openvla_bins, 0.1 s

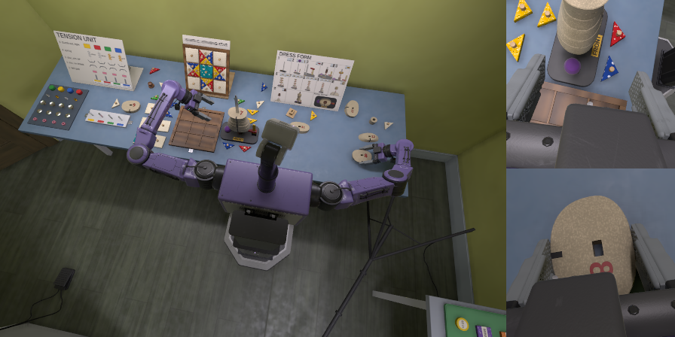R 614 -69 1422, -69 16 70, 15 -92 35, 80. L -220 -292 1275, 71 32 63, -10 93 -36, 89. Base. Camera 1331, -1 -36 -93

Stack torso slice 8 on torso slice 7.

127 125 120 128 128 128 189 128 128 128 128 128 128 240 128 128 128
